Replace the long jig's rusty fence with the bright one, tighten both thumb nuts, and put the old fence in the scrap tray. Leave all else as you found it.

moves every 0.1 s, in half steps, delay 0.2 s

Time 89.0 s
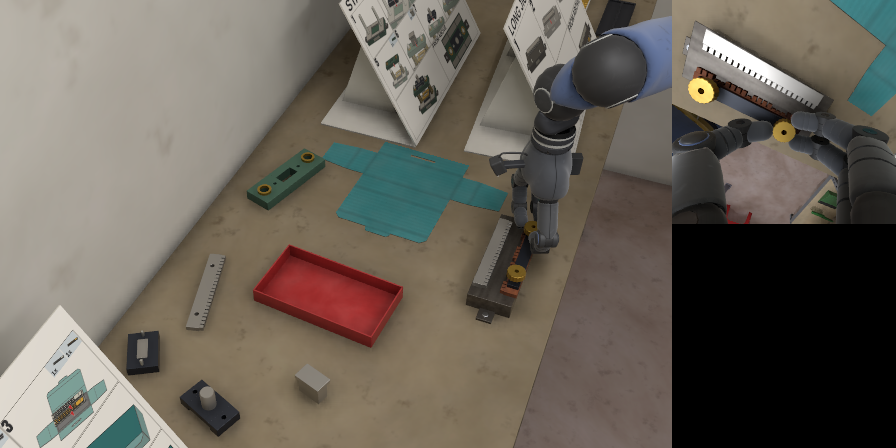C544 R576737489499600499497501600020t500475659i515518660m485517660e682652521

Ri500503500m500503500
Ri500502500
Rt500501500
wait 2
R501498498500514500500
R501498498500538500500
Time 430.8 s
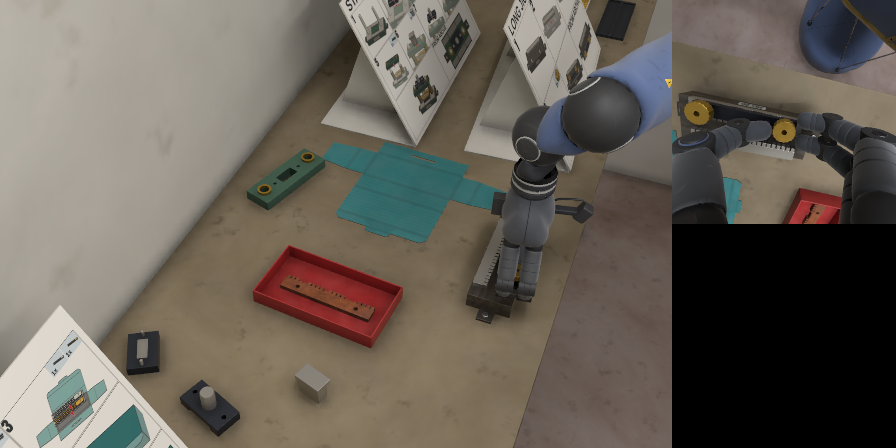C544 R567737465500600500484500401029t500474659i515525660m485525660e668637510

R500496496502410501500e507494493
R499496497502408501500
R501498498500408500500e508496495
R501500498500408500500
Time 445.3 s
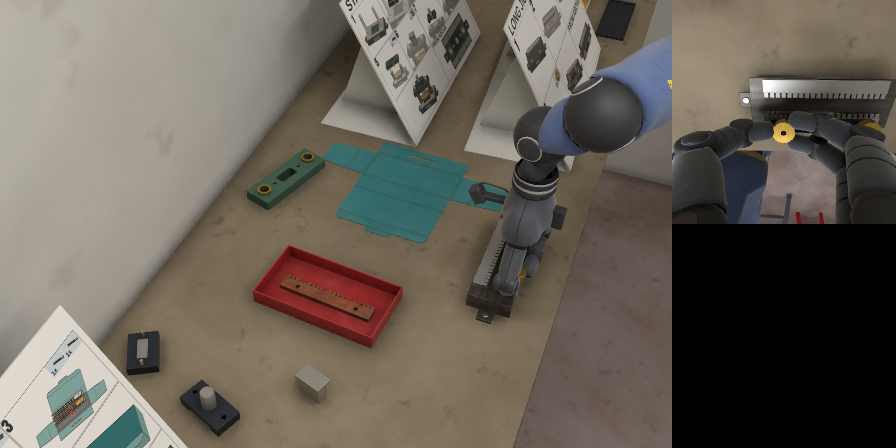C544 R567737466500600499549501587015t500477659i515515660m485515660e670635507

R501498498500576500500
R501496498500578500500
R501496498500580500500e498506506
R501496498501582498500
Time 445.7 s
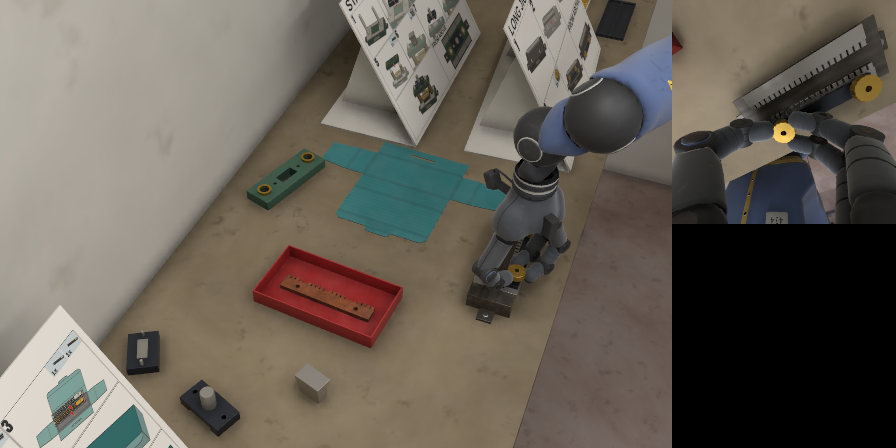C544 R567737466499600500588501548015t500477659i515515660m485515660e670636508

R501496498500580500500e498506506
R500496500500582500500
R501496498500582500500
R501496498500582500500e500508507
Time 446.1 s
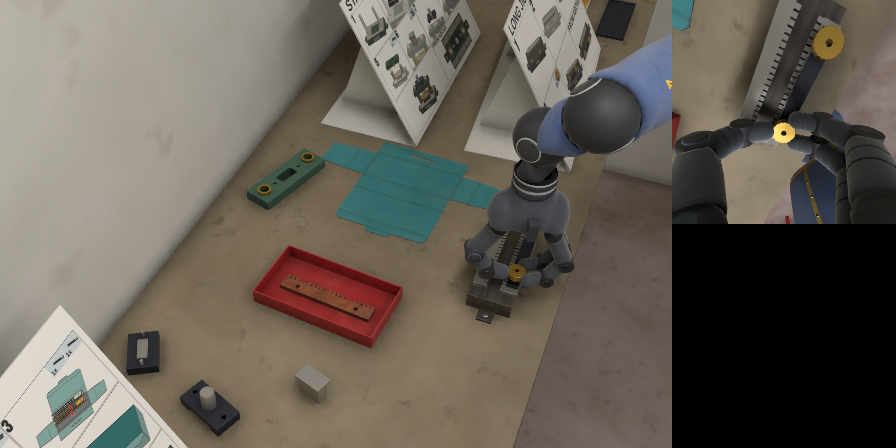C544 R567737466500600500599500488015t500477659i515514660m485515660e669637509

R501496498500582500500
R501498498500582500500e501508506
R501498498500580500500
R501496498500578500500
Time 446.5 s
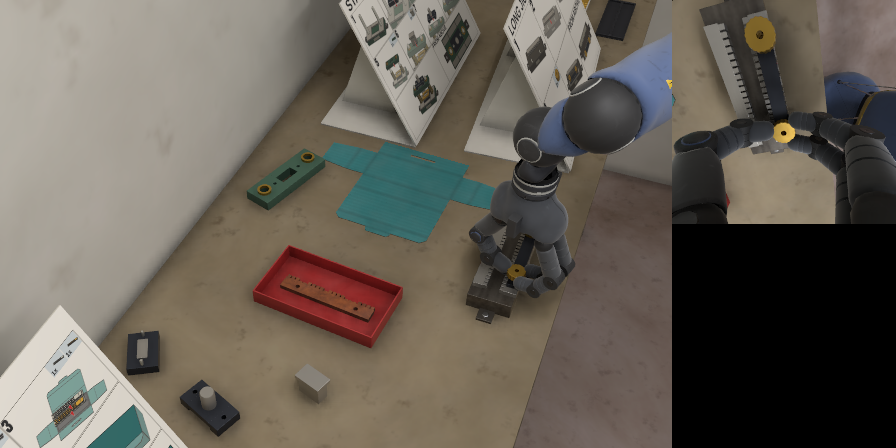C544 R567737466500600500573500431015t500477659i515514660m485515661e668638511

R501496498500576500500e500506507
R501496498500574500500
R501496498500570500500i500493497m500489494
R501496498500566500500e501506506
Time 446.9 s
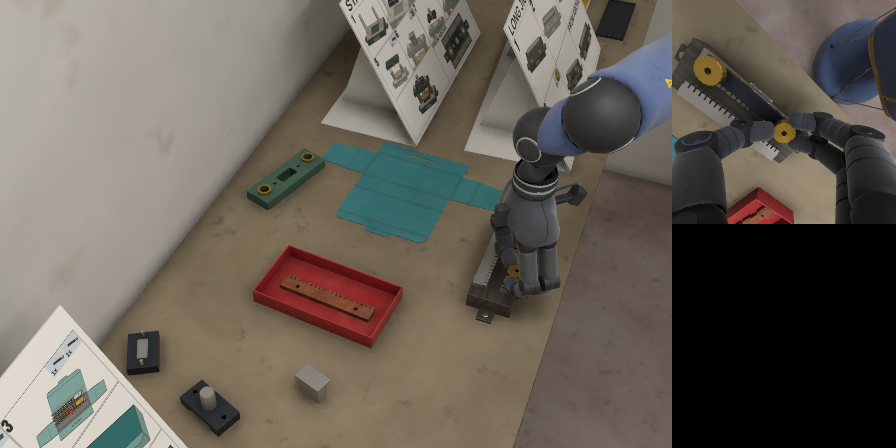C544 R567737465500600500521500402015t500478659i515515660m485515661e668639512

R502496497500564500500e504498498
R502496497500560500500e513482480
R501496498500554500500e515482481
R501496498500550500500
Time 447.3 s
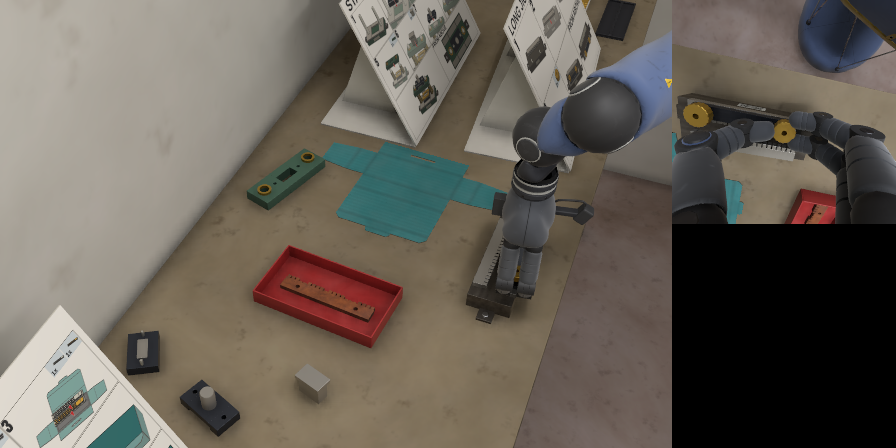C544 R567737465500600500469500405015t500478659i515515660m485515661e667640512

R501496498500544500500
R501496498502538501500
R501498498502532501500e504504500
R501498498500518500500
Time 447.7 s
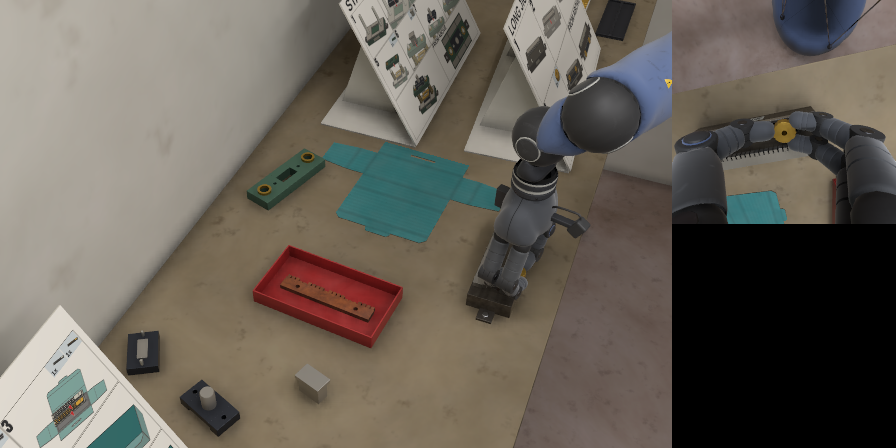C544 R567737465500600500435500424015t500478659i515515660m485516661e668638510

R501496498
hold
hold
Rt500505497i500496498m500494497
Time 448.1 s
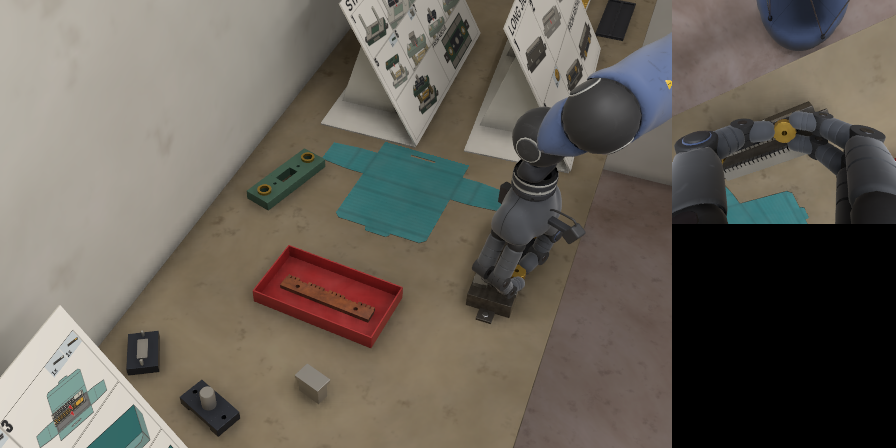C544 R567737465500600500424500435016t500477659i515516660m485516661e668638510

Rt500501500i500499500m500499500
Rt500498500i500501500m500501500
Rt500497500i500502500m500502500
Rt500496499i500504499m500503499
Rt500495499i500508499m500508499
Rt500498500i500509499m500508499
Rt500501500i500506500
Ri500502500m500502500
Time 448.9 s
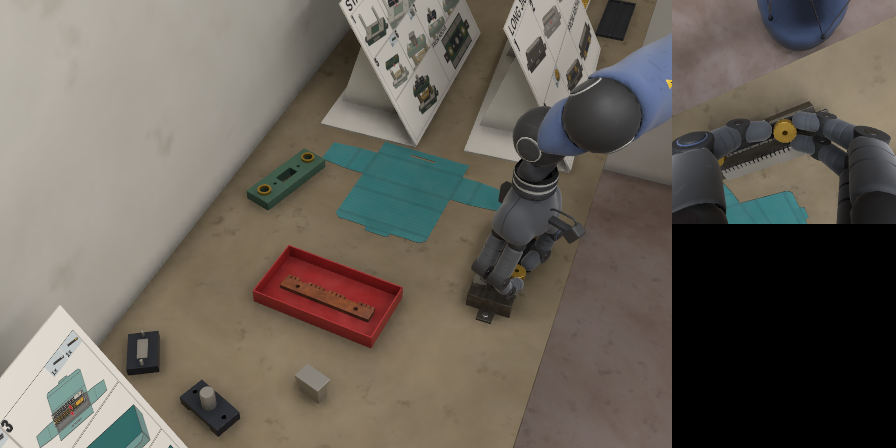C544 R567737465500600500424500435024t500473658i515520660m485520660e668638510

Ri500499500m500499500
R499498497500492500500
R499498497500474500500
R500498496500458500500
